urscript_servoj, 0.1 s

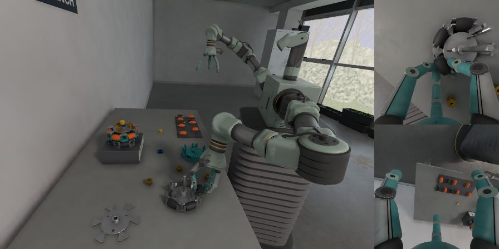R joints 139 51 -113 84 -117 142 66, 450 -370 365, 0 0 -100, 0 100 0, 142, tips 0 -82 147, 71 41 147, -71 41 147. L joints 87 85 -97 133 -152 111 19, 349 464 46, 16 31 -94, 98 6 18, 16, tips 0 33 146, 7 -4 146, -6 -4 143. Torso joints 338. Base. Camera 343 962 513, 15 -90 -41, -98 -20 7
servoj([2.4299, 0.8889, -1.9653, 1.4647, -2.0501, 2.4739, 1.1603]) # right
rq_move(0) # right
set_thumb([0.000, -0.082, 0.147]) # right
set_index([0.071, 0.041, 0.147]) # right
set_middle([-0.071, 0.041, 0.147]) # right
servoj([1.5237, 1.4763, -1.6909, 2.3189, -2.6469, 1.9336, 0.3300]) # left
rq_move(227) # left
set_thumb([0.000, 0.033, 0.146]) # left
set_index([0.007, -0.004, 0.146]) # left
set_middle([-0.006, -0.004, 0.143]) # left
set_torso([0.338])
set_base([0.000, 0.000, 0.0000])

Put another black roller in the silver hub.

servoj([1.5104, 1.5338, -1.6663, 2.2806, -2.5045, 1.7798, 0.3298]) # left
rq_move(253) # left
set_thumb([0.000, 0.021, 0.143]) # left
set_index([0.000, 0.006, 0.140]) # left
set_middle([0.001, 0.002, 0.139]) # left
set_base([0.000, 0.000, -0.0005])
